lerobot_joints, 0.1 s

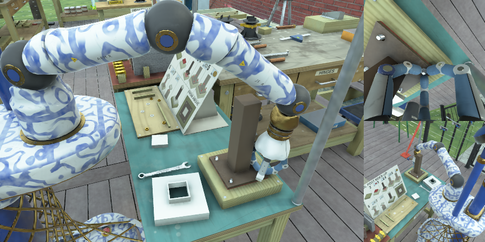R joints 29 68 15 61 -16 59 64, 591 -206 809, -11 6 -99, 22 -97 -8, 14, tips 0 -16 133, 12 7 131, -13 7 132. Torso joints 578. Base. Camera 224 -611 1349, 25 78 -57, 95 -31 -2
{"j1.pos": 29.1, "j2.pos": 68.5, "j3.pos": 15.1, "j4.pos": 61.3, "j5.pos": -15.8, "j6.pos": 59.2, "j7.pos": 63.6, "grip.pos": 10, "thumb_x.pos": 0.0, "thumb_y.pos": -15.5, "thumb_z.pos": 132.9, "index_x.pos": 12.3, "index_y.pos": 6.9, "index_z.pos": 131.4, "middle_x.pos": -12.8, "middle_y.pos": 7.4, "middle_z.pos": 132.3, "t1.pos": 577.8, "forward.pos": 0.0, "left.pos": 0.0, "turn_left.pos": 0.0}

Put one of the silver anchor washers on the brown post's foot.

{"j1.pos": 29.1, "j2.pos": 68.5, "j3.pos": 15.1, "j4.pos": 61.3, "j5.pos": -15.8, "j6.pos": 59.2, "j7.pos": 63.6, "grip.pos": 14, "thumb_x.pos": 0.0, "thumb_y.pos": -18.5, "thumb_z.pos": 132.8, "index_x.pos": 15.4, "index_y.pos": 8.7, "index_z.pos": 132.5, "middle_x.pos": -15.9, "middle_y.pos": 8.8, "middle_z.pos": 132.3, "t1.pos": 577.8, "forward.pos": 0.0, "left.pos": 0.0, "turn_left.pos": 0.0}
